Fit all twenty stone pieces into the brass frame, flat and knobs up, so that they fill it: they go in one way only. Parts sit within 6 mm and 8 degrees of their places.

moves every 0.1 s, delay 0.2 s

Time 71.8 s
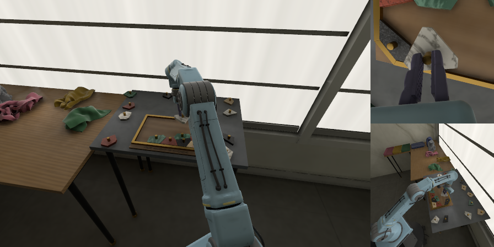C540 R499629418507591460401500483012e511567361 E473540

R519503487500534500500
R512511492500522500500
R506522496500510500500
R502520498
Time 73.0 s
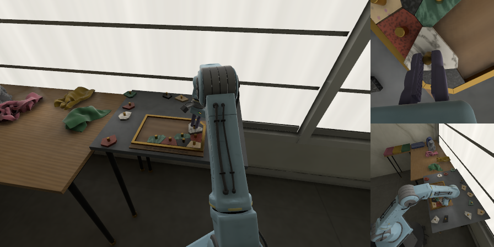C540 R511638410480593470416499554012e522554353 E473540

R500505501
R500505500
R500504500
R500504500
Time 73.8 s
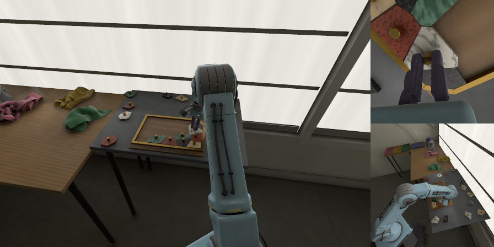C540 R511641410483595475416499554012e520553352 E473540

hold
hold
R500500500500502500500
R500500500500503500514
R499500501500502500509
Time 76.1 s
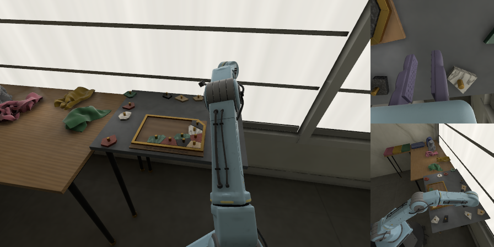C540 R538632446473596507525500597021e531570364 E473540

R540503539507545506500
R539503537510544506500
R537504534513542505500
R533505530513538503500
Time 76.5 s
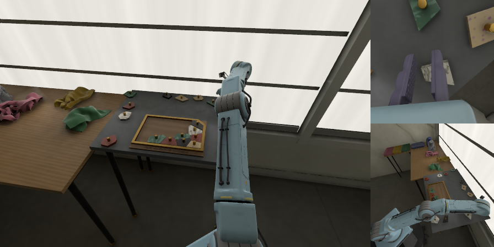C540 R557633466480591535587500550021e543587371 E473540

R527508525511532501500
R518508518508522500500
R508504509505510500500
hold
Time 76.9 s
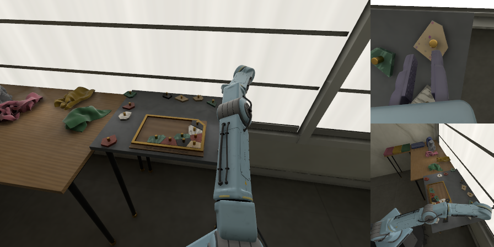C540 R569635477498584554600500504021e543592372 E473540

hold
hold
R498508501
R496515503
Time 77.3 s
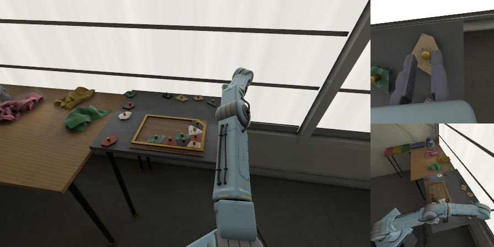C540 R571636479503582558600500495021e543594372 E473540

R496516503499500499500
R498511501
R498507500500500500500
R499503500500500500486
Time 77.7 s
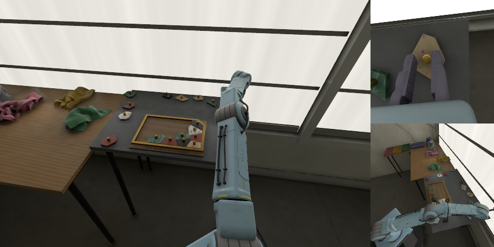C540 R570641480503582557600499495021e542597373 E473540

R499501500
hold
hold
hold
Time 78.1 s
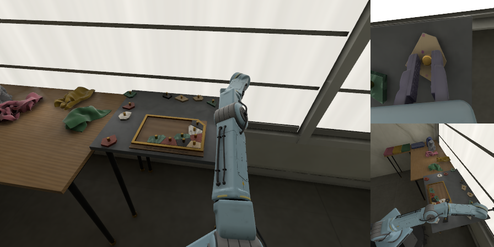C540 R570643480504582557600499495012e542597373 E473540

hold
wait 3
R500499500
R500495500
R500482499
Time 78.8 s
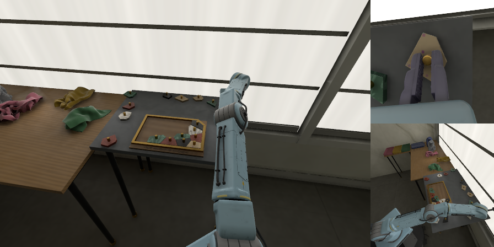C540 R570643480504582557600499495012e542597373 E473540

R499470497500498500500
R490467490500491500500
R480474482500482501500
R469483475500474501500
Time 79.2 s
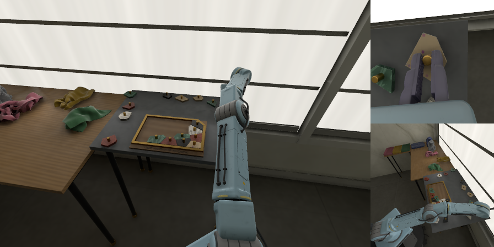C540 R569634479502582557600499498012e542594373 E473540

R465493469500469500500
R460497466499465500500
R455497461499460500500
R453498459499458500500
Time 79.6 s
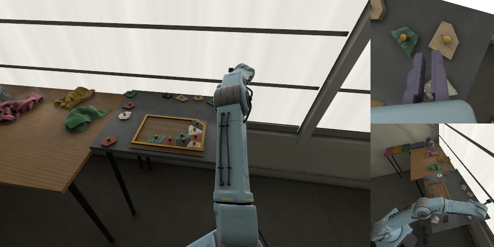C540 R556628467479582554593499537005e537574366 E473540

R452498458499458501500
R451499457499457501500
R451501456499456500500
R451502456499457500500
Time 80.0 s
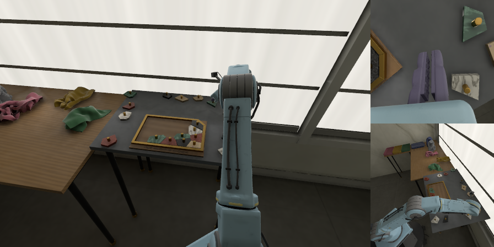C540 R535627449452582532554499584004e538562359 E473540

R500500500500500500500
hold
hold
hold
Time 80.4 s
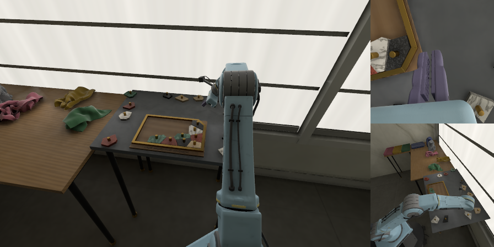C540 R527626442446582519530498595004e537558357 E473540

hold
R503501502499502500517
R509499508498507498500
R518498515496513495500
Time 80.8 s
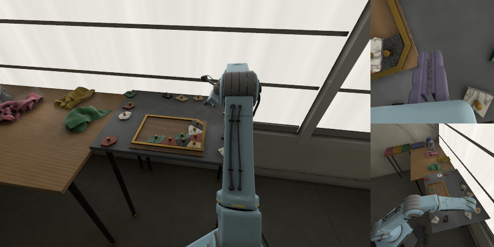C540 R527627442446582519531498595004e537559357 E473540

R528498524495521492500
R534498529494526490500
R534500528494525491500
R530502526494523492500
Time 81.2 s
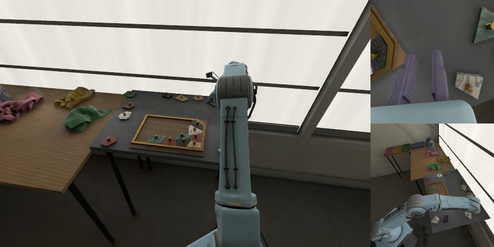C540 R536626450459588525553501585021e536563360 E473540

R526502523494520494500
R519502517496514496500
R513502511498509497500
R510501509498507497500
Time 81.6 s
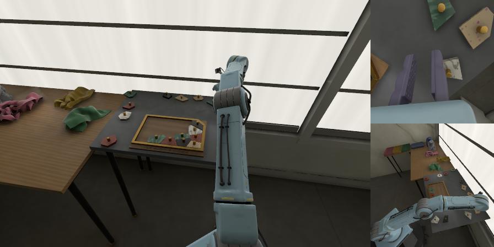C540 R548626460477594527577501564021e538577367 E473540

R509502507498507498500e527547511
R506503504e522536507
R504501501500502500500e508514502
Re500501500
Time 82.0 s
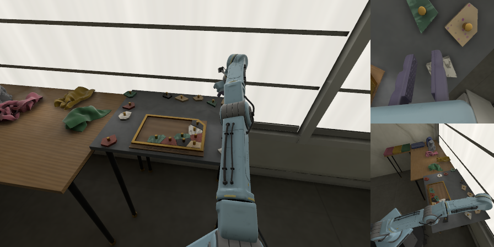C540 R552627464483595526584500555021e545593372 E473540

R500501500
hold
hold
hold
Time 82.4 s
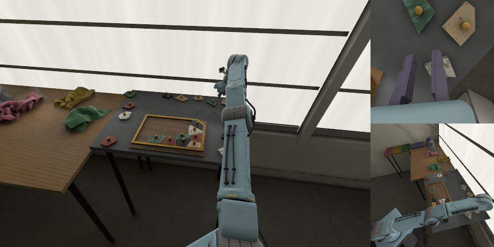C540 R553627464483595526584500554021e547597372 E473540

R507502507502511501500e493487497
R514505513505523502500e485475495
R520508518509533502500e483477497
R523513521510539502500e486492499
R520516521510537501500
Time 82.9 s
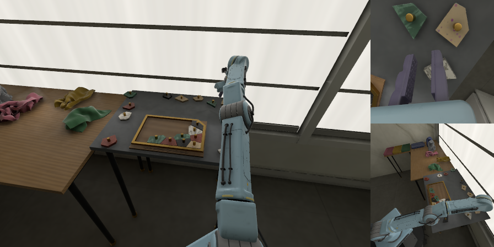C540 R555628467487594532592500540021e544592372 E473540

R516517517509529500500
R509512510506518500500
hold
hold
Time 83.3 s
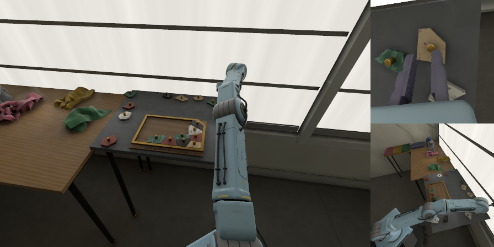C540 R564635475505588546599500489021e539592372 E473540

hold
R498511500
R497519499
R497519500
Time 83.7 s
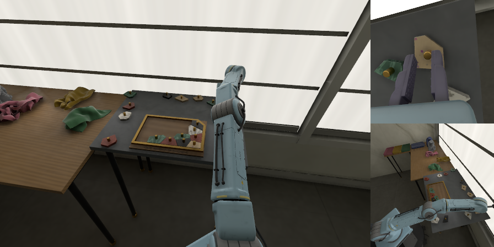C540 R565636476508587548599500483021e538592373 E473540

R499511500
R499507500
R499504500500500500486
hold
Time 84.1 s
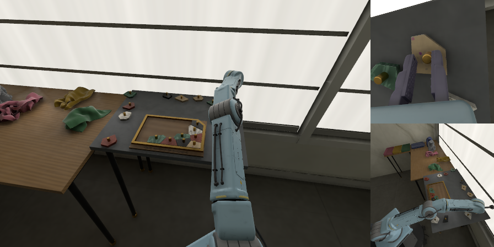C540 R564643476508587548599500483021e536593373 E473540

hold
R500500500
hold
hold
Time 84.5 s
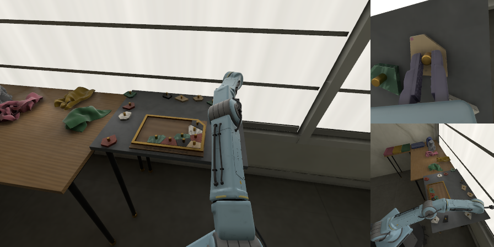C540 R564644476508587548599500483012e536593373 E473540

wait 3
R500499500
R500495500
R500483500
R499471499500499500500
R491469492500493500500
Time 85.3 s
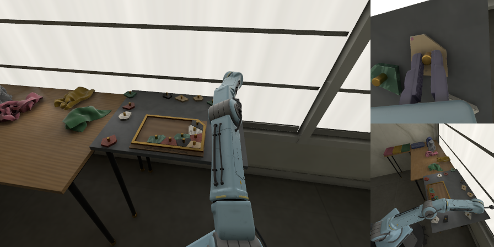C540 R564643475508587548599500483012e536593373 E473540

R483475484500486500500
R473483477500479500500
R469492472499475500500
R465495468499471500500
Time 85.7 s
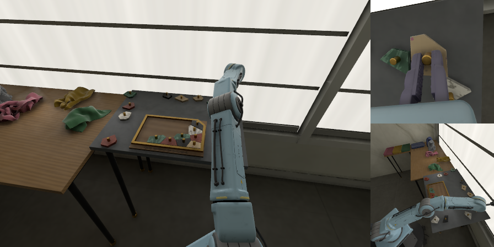C540 R560632472503587549600500494012e534582370 E473540

R460495464500468500500
R457496461500466500500
R455497460499464500500
R456498460499464501500
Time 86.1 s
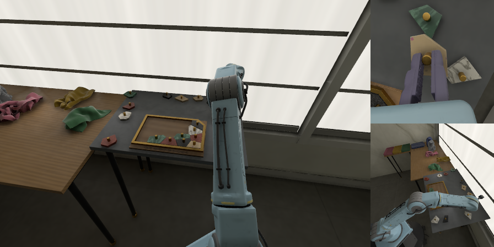C540 R545629459484587546594499535012e530563360 E473540

R457499460499465501500
R456500460499465500500
R456502460499464500500
R457504461499465500500
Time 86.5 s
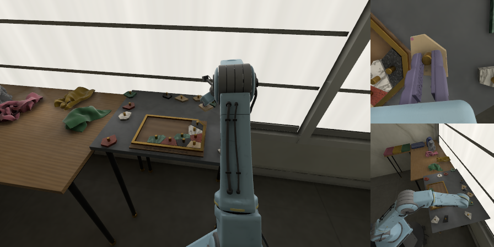C540 R525628441462587531562499578012e532551351 E473540

R457505460499465500500
R460504462499467500500
R468504470499473500500
R477508478499481500500
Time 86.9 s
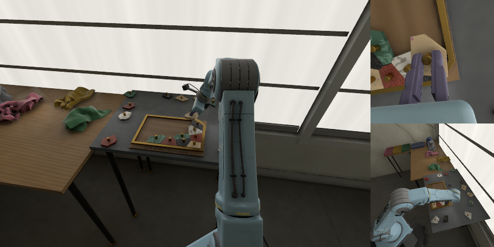C540 R506629423452588507514499599012e530547347 E473540

R488519489499490500500
R497523497
R500515500500499500500
hold
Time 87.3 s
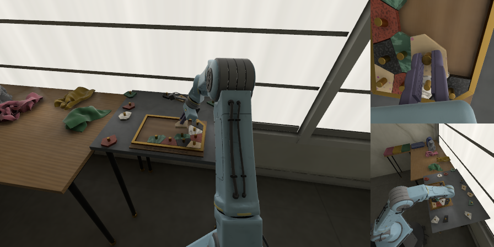C540 R496634413452588492484500599012e528547348 E473540

hold
hold
R501500500
R503500500
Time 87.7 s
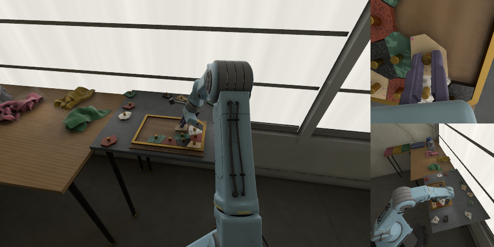C540 R496638413453588492483500599012e528549349 E473540

R505501499
R505502499
R503503499
R500505500
